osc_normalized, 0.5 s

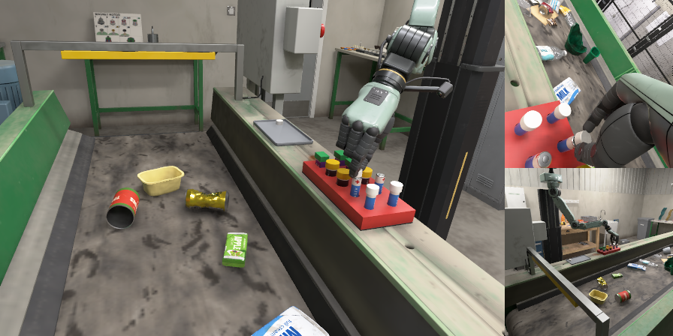R 576 475 296, 10 -10 -99, 83 56 3, 8, tips 19 37 149, 21 75 150, 8 54 76, -14 52 68. Base. Camera 997 1055 590, -29 -86 -41, -95 30 5

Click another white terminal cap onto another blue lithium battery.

[-0.009, 0.008, -0.016, -0.065, -0.028, 0.014, 1.00, 0.000, 0.000, 0.000, 0.000, 0.000, 0.000, 0.000, 0.000, 0.000, 0.000, -0.006, 0.001, 0.000, 0.000, 0.000]
